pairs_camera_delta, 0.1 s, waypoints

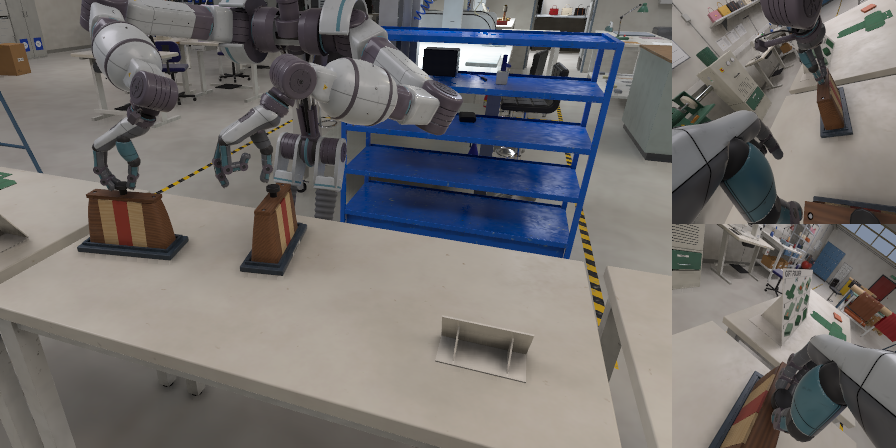R -538 -105 1207, 0 90 43, -99 -7 15, 25, tips 21 35 153, 34 81 154, 9 80 153. L -209 -105 1097, -1 90 44, 94 -15 32, 46, tips 21 -13 152, 22 -103 153, 9 -54 92. Base. Camera 627, 1 -90 -44

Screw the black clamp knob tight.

R: position x=-1 y=+0 z=+0 rotation rx=+0.4 ry=+9.7 rz=+5.3 grip=-15 thumb thumb_x=+4 thumb_y=+26 thumb_z=-8 index index_x=-2 index_y=-14 index_z=-4 middle middle_x=-1 middle_y=-11 middle_z=-4 | L: position x=-1 y=+0 z=+1 rotation rx=+0.2 ry=+0.0 rz=-0.2 grip=-1 thumb thumb_x=+0 thumb_y=+0 thumb_z=+0 middle middle_x=+0 middle_y=+0 middle_z=+0 | base forward=+0 left=+0 turn_left=+0.0
